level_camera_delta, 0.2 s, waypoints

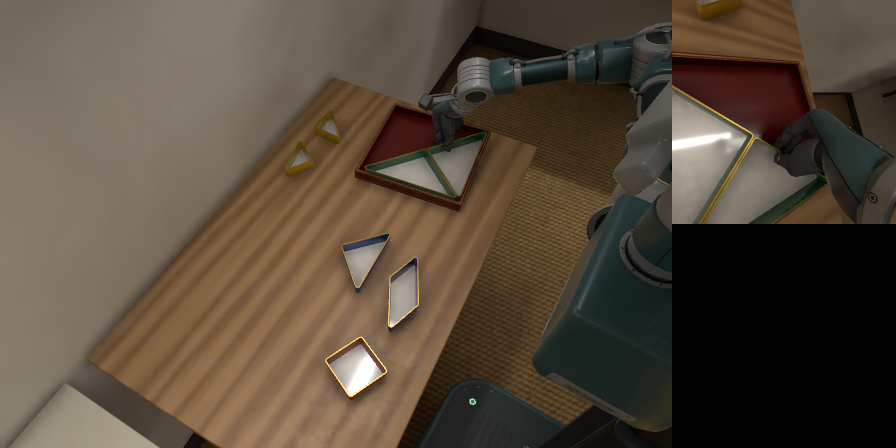R 237 880 866, 11 96 -27, -29 29 91, 0, tips 14 37 125, 24 52 125, 6 53 125, -10 43 56, -22 42 51. Camera 908, -2 81 59, 100 3 0

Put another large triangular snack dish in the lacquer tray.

R500500500500500500502t500499500i500501500m499503500r500499500l501500500
